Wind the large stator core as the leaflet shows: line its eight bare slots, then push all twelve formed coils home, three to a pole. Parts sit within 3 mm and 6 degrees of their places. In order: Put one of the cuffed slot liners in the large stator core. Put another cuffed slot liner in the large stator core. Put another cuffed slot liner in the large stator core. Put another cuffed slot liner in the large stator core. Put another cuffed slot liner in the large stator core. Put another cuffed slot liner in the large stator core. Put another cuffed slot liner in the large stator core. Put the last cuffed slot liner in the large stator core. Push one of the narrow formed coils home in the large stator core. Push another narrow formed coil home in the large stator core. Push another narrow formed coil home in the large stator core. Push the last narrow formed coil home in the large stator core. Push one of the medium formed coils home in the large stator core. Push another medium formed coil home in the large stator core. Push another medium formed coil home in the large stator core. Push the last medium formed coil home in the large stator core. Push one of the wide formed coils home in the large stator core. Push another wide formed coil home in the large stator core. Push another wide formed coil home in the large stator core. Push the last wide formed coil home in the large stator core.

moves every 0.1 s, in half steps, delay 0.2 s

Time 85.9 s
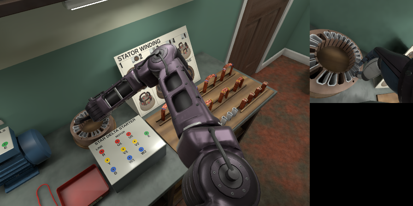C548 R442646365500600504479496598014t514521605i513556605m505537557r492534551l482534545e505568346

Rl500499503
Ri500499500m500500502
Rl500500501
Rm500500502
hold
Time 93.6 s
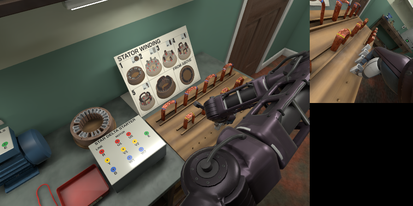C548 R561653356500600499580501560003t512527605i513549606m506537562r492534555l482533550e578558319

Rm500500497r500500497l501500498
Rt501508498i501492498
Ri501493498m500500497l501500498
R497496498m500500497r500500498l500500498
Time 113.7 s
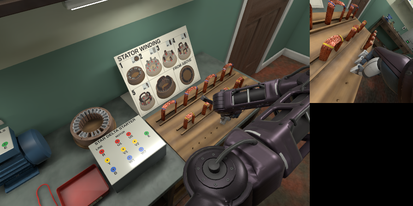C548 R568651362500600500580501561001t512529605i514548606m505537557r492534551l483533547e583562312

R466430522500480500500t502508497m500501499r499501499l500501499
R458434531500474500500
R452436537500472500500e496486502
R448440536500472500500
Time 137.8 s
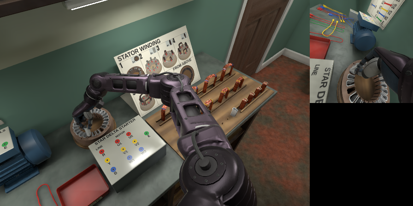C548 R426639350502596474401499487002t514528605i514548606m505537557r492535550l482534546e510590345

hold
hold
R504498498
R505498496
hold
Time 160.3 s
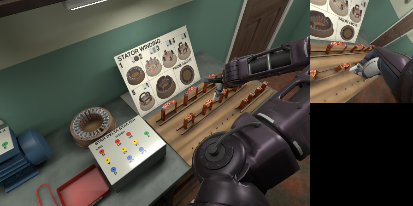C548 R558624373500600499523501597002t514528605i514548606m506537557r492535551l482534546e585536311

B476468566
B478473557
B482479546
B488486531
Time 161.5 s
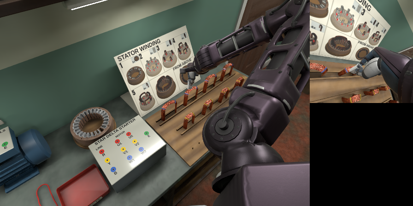C548 R534623392500600500492500600002t513528604i514548606m506537557r492535551l482534546e579536341

Re492494502
Re470472508
Re449454511
Re439452512
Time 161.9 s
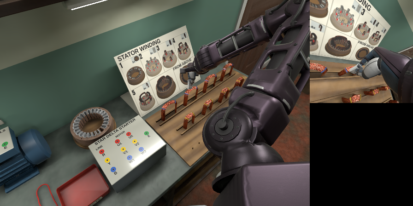C548 R534623392500600500492500600002t513528604i514547606m506537557r492535551l482534546e579535341

Re440460511
Re443466510
Re444472508
Re445478509
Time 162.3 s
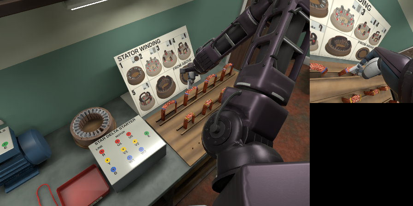C548 R534623392500600500492500600002t513528604i514547606m506537557r492535551l482534546e567526343

Re448480509
Re451484508
Re452488506
R495500497500498500500e462492505
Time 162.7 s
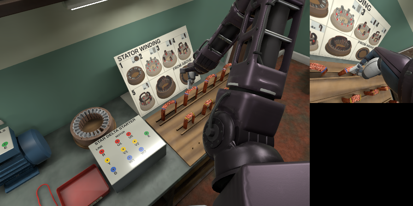C548 R534623392500600500492500600002t513528604i514547606m506537557r492535551l482534546e556521345

R485498491500490500500
R474498485500482500500
R461498479500474500500
R451500477500468500500
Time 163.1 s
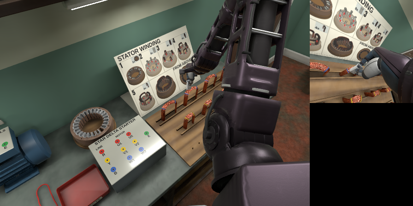C548 R532623391501600499487501599002t513528604i514547606m506537557r492535551l482534546e549519346

R446502477500464500500
R446502477500464500500
R446502477500466500500
R446500477500466500500
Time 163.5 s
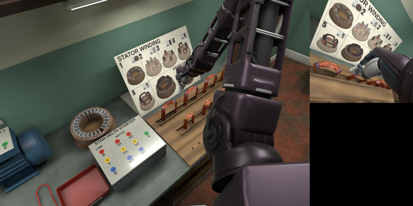C548 R522624387501600500464501593002t513528604i514547606m506537557r492535551l482534546e550519346

R446500477499464502500
R446502477499464502500
R447502475502466501500
R447502475502466501500
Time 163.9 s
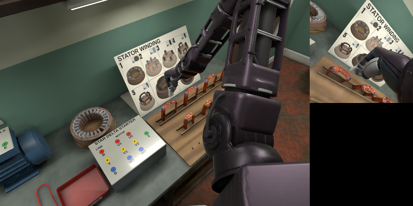C548 R511624383501600499441501581002t513528604i514547606m506537557r492535551l482534546e550521347

R445502474500464500500e487510513
R445502474500464500500
R448502474499466502500
R448500474499466502500
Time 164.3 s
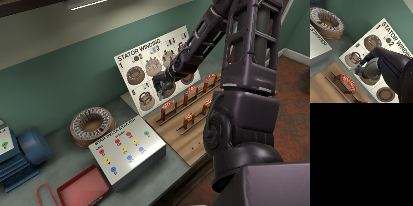C548 R500625379501600500422501563002t513528604i514547606m506537557r492535551l482534546e548523350

R447498475500466500500
R447500475500464500500
R451500477500464500500
R453500481500464500500
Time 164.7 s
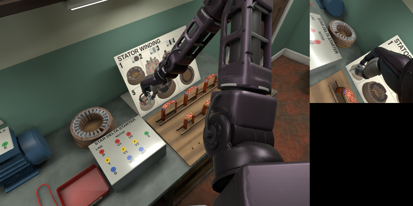C548 R489625374501600500409501542002t513528604i514547606m506537557r492535551l482534546e544525352

R456500483500466500500
R459498482499466502500
R458496484499466502500
R458496484500466500500
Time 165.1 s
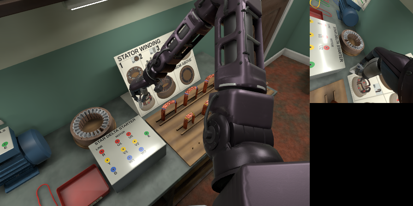C548 R479625371501600500401501517002t513528604i514547606m506537557r492535551l482534546e541529355

R459498482500464500500
R457500481500464500500e490538520
R456500483500466500500
R458502484500466500500
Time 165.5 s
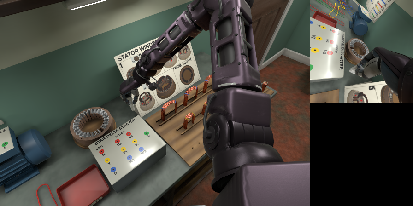C548 R471625368501600500400501494002t513528604i514547606m506537557r492535551l482534546e539534358

R458502484501464503500
R458500484501464503500
R460500485500466500500
R459502482498466499500
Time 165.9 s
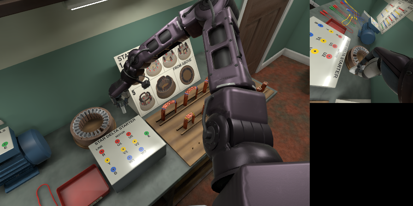C548 R460625365500600501406500465002t513528604i514547606m506537557r492535551l482534546e535542362

R454506479495468497500
R451508477490468494500
R450512482487470490500
R455518489486476489500e450692493
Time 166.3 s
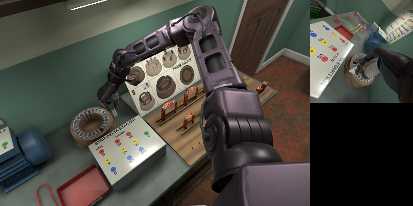C548 R451626361502600498418501443002t513528604i514547606m506537557r492535551l482534546e529553366

R462520493487482487500
R460514478487480490500e419572472
R463512476489480491500e423508481
R467512485492482493500e432480485
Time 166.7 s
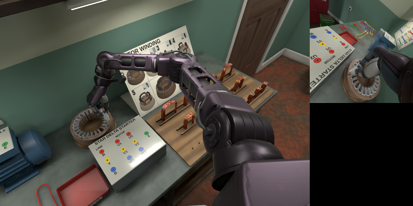C548 R442630358512599488429500430002t513528604i514547606m506537557r492535551l482534546e518586365

R471518490492486493500e433470483
R479522492495490497500e447476484
R490526497498496499500
R499526497
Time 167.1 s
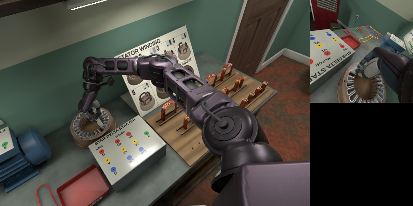C548 R435634355519597483438499422002t513528604i514547606m506537557r492535551l482534546e503584361

hold
R501502498
hold
hold
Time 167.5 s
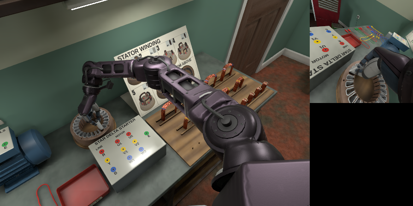C548 R434638355520597483439498421002t513528604i514547606m506537557r492535551l482534546e499584359

hold
hold
R504498498
R505498499
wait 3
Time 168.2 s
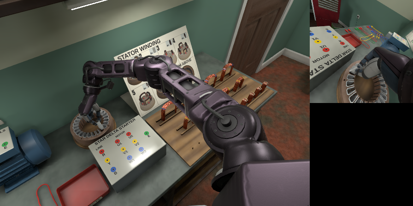C548 R435638355520597483439499421002t513528604i514547606m506537557r492535551l482534546e500584359

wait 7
R501500498499504502500
R501502498500508504500
R501504498t500505499i501493498
R502506497501502503500
R500506496
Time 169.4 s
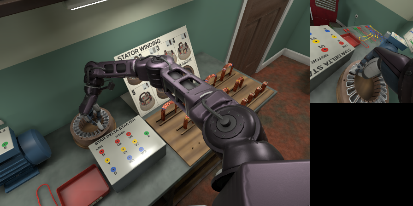C548 R435638355517597482436497423002t513528604i514547606m506537557r492535551l482534546e501584360

hold
hold
R501500498
hold
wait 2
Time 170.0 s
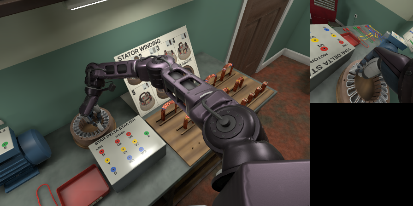C548 R435640355517597482436497423002t513527605i514546606m506537557r492535551l482534546e502584360

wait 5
R501498498501502498500
R501500498504506498500
R499500497504508498500
R502500497
R501502498500502500500
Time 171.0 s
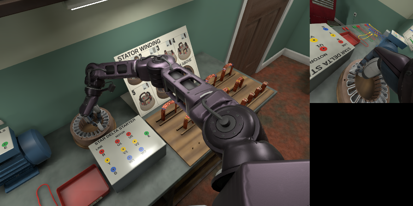C548 R435640355517597483434499425002t513527605i514546606m506537557r492535551l482534546e502584360

hold
R499502497
R499500497502500501500
R498500499502500504500
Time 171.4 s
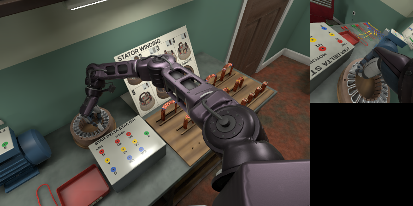C548 R434640355517597483433499426002t513527605i514546606m506537557r492535551l482534546e502584360

R501498498505500508500
R504500498507500509500
R508500495508500510500
R506502494508500510500
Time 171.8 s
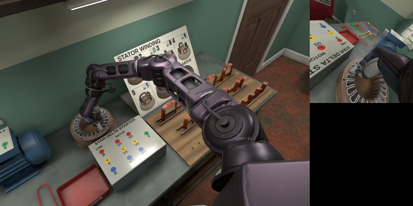C548 R434641355514598486433499426002t513527605i514546606m506537557r492535551l482534546e503584361

R506502494507500509500
R506502494507500509500
R506504494508500510500
R506506494507500511500
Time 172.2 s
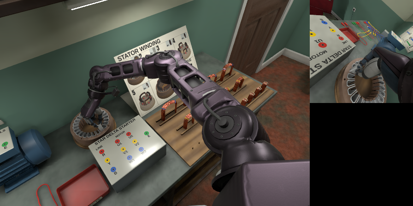C548 R435641354508599491433498426002t513527605i514546606m506537557r492535551l482534546e508582363

R505506496507500509500
R505504496505500508500
R505506496504500505500
R502508497502500504500
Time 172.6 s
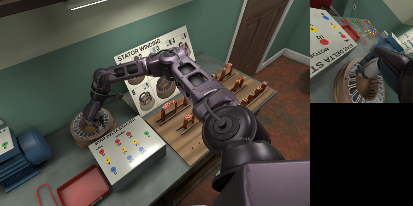C548 R436642354501600496433498426002t513527605i514546606m506537557r492535551l482534546e512581364

R502508497
R502508497
R501506498
R501506498
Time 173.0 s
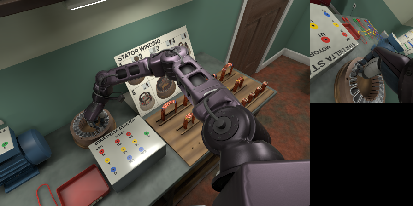C548 R436644354498600497433497426002t513527605i514546606m506537557r492535551l482534546e513580364

R501506498
R499504497
hold
hold
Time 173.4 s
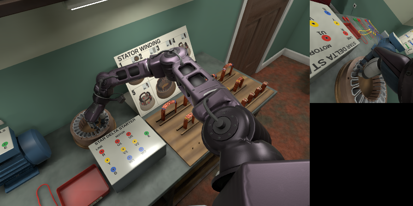C548 R436646354499600497433497426002t513527605i514546606m506537557r492535551l482534546e513581364

hold
Rt501503499i500497499
Rt500501500i500499500
Rt500498500i500502500
Rt500496500i500504500
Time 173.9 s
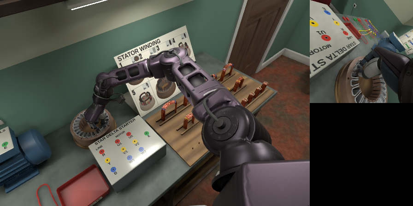C548 R436646354499600497433497426002t513527605i514546606m506537557r492535551l482534546e512581364

Rt500491499i499511499m500500501r500500501l500500501
Rt500493500m500499503r500499502l500499502
Rt500498500m500500504r500499503
Ri500502500m500500504l500499502
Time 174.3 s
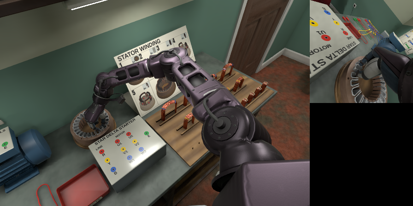C548 R436646354499600497433497426008t513523605i514551606m506537557r492535551l482534546e512581364

Rm500500502r500500502l500499502
Rm500500502r500500502l500500501
Rl500500502
hold
hold
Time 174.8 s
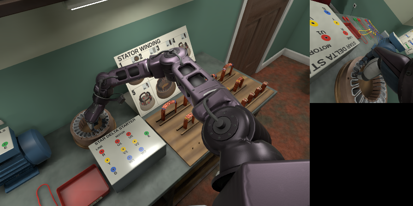C548 R436646354499600497433497426014t513521605i513558605m506536562r492534555l482533549e512581364

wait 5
R502478497
R505456499502502501500
R515454502502512501500
R525466506501524498500
R531478511501532498500
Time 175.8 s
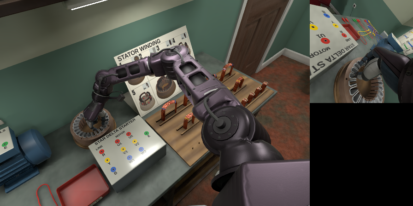C548 R436643354498600497433497426013t513521605i513558605m506537562r492534555l482533550e514579365

R533484515501536498500
R534486513501536498500
R535488512501536498500
R535486512500536500500
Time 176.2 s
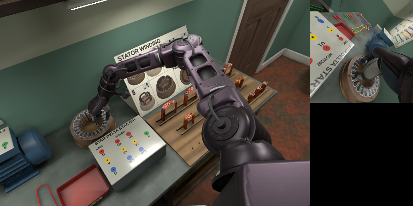C548 R442636357499600499418498442013t513521605i513557605m506537562r492534555l482533550e523572367

R537486513500536500500
R536486514501536498500
R534488513501536498500
R531490514500530500500e514446492
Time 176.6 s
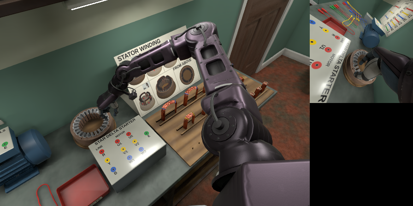C548 R450633360499600500406499466013t513521605i513557605m506537562r492534555l482533550e533563368

R520492510500520500500e485428486
R512494503499514497500e464422483
R510496499499514497500
R513494501501518498500
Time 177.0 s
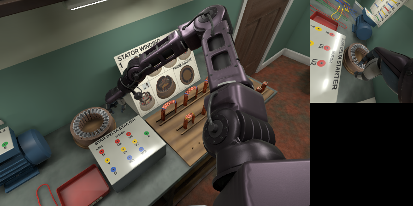C548 R457631363499600500401499487013t513521605i513557605m506537562r492534555l482533550e535551366

R525492506501524498500
R533490508501532498500
R539492509500536500500
R541496509500536500500e469462470
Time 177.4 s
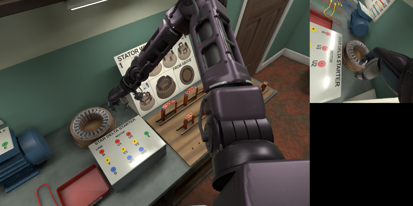C548 R459630364501600500400501497013t513521605i513557605m506537562r492534555l482533550e524534359

R546500509501536498500e485474479
R548500510501536498500
R550500509500536500500e500484488
R550498507500536500500e507488492
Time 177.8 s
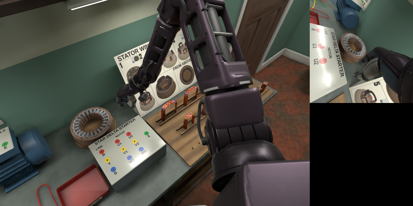C548 R469629366501600500403501526013t513521605i513557605m506537562r492534555l482533550e517525352

R549498508501536498500e510492495
R546500509501536498500e513494498
R544502508500536500500
R547502507500536500500e515498502
